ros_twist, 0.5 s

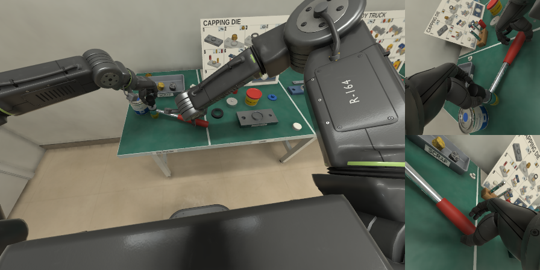R 503 -30 37, 0 0 -100, 94 -34 0, 46, tips 12 10 105, 20 68 105, 5 69 105, -9 34 56, -18 33 50. L 558 139 119, 11 12 -99, -71 71 0, 17, tips 12 -18 104, 12 -58 105, 5 -38 53, -8 -36 47, -18 -35 43. Base. Camera 124 -8 492, 54 -7 -84, -13 -99 0

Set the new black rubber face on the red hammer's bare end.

right_twist: {linear: {x: 0.001, y: 0.001, z: -0.002}, angular: {x: 0.00, y: 0.00, z: 0.00}}
right_gripper: {position: 0.037}
right_thumb: {thumb_x: 0.000, thumb_y: 0.010, thumb_z: 0.000}
right_index: {index_x: 0.000, index_y: -0.010, index_z: 0.000}
right_middle: {middle_x: 0.000, middle_y: -0.010, middle_z: 0.000}
right_ring: {ring_x: 0.000, ring_y: 0.000, ring_z: 0.000}
right_little: {little_x: 0.000, little_y: 0.000, little_z: 0.000}
left_twist: {linear: {x: 0.000, y: 0.000, z: 0.000}, angular: {x: 0.00, y: 0.00, z: 0.00}}
left_gripper: {position: 0.002}
left_thumb: {thumb_x: 0.000, thumb_y: 0.000, thumb_z: 0.000}
left_index: {index_x: 0.000, index_y: 0.000, index_z: 0.000}
left_middle: {middle_x: 0.000, middle_y: 0.000, middle_z: 0.000}
left_ring: {ring_x: 0.000, ring_y: 0.000, ring_z: 0.000}
left_little: {little_x: 0.000, little_y: 0.000, little_z: 0.000}
cmd_vel: {linear: {x: 0.000, y: 0.000}, angular: {z: 0.000}}
